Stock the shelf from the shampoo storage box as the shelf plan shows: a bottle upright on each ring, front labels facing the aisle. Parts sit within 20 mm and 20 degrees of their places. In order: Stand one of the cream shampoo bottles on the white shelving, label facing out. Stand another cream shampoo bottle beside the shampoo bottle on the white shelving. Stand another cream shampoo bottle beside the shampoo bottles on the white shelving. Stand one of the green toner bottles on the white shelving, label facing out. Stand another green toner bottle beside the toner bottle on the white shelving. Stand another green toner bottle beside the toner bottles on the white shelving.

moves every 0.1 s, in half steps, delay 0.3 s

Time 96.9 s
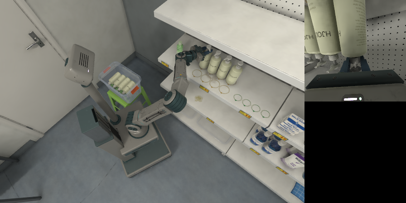C561 R580708454591511539461500592028e510684347

hold
hold
R498500498500504500500
R495504497500506500500
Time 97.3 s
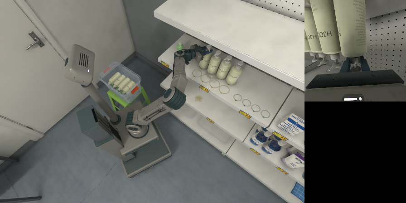C561 R580707454594511533467500594028e509684350

R496506499500506500500
R500506498
hold
R500502500502500502518
hold
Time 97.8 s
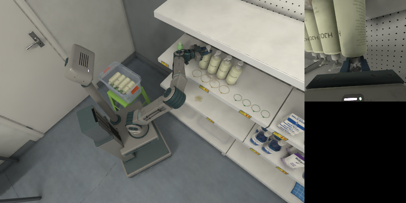C561 R580708453595511530470500595028e509684351

hold
hold
R500500500500498500500
R500500500500490498500
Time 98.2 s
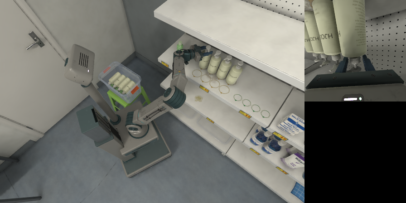C561 R580709453595511530470499595046e509684351

R498500502500480498500e507506467
R499500504500470500500
R499500506500462500500
R497498507500456500500
R495498507500454500500
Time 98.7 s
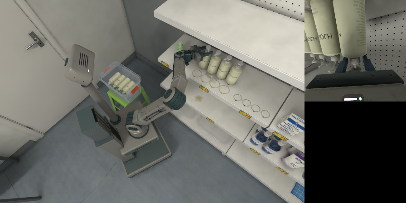C561 R580709454593511536464500593046e510684348

R495498507500456498500
R495500505500462498500
R496500503500470500500
R496498501500478500500
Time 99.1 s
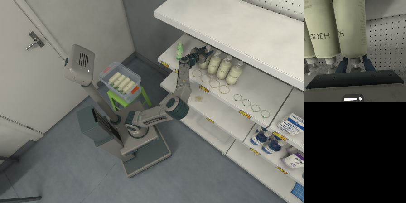C561 R579709455579511561439500579046e512688336

R498498502500486500500
R498500500500494500460
R498500500500500500460
R500500500502500500460
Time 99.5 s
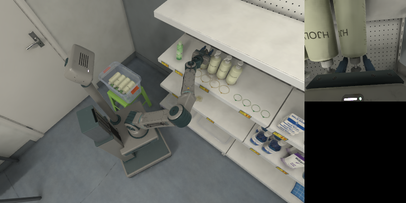C561 R579709456564511576423500564046e515693328

R500500500500500500490
R500498500500502500490
R502494500500510500490
R504492497500520500500
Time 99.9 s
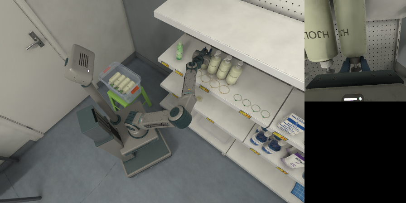C561 R579709456562510578422500562028e515694327

R504490497500530500500
R503492495502538500500
R505496495500542500500e481466558
R505498493500544500500
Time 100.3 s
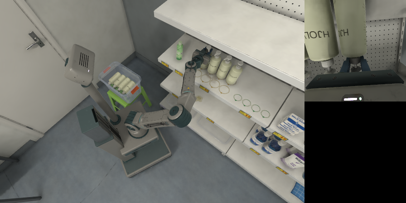C561 R579708456567511574426500567028e514692329

R505494493500542498500
R505496493502540498500
R503494493500532500500
R499494496500524500500
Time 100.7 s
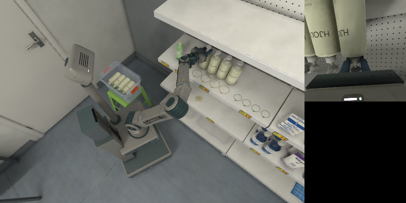C561 R580708455584511553447500585028e511686340

hold
hold
R500498498
hold
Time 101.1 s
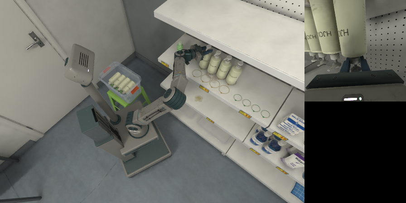C561 R580707454594511532468500595028e509683350

hold
R498500498
R496504499502502502500
R496506499
R498506498
